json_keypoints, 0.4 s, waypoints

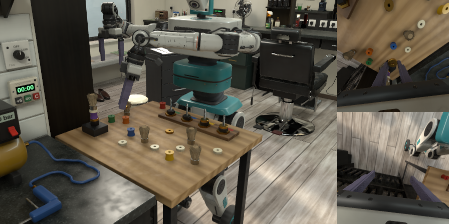R 256 -422 180, 0 0 -100, 0 100 0, 128. L 592 -13 126, 24 -20 -95, 67 74 1, 34. Base. Camera 1379 803 542, -74 -56 -37, -61 80 0
{"right": {"points": [256.0, -421.8, 300.4, 255.9, -495.7, 180.3, 256.0, -347.7, 180.5]}, "left": {"points": [563.9, 11.9, 240.0, 610.4, 7.2, 126.3, 574.5, -32.6, 125.9]}, "base": [0.0, 0.0, 0.000]}

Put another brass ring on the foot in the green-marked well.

{"right": {"points": [255.9, -421.7, 300.2, 255.9, -495.7, 180.2, 255.9, -347.7, 180.2]}, "left": {"points": [398.7, 34.0, 238.4, 435.5, 24.0, 124.2, 425.3, 6.6, 124.2]}}
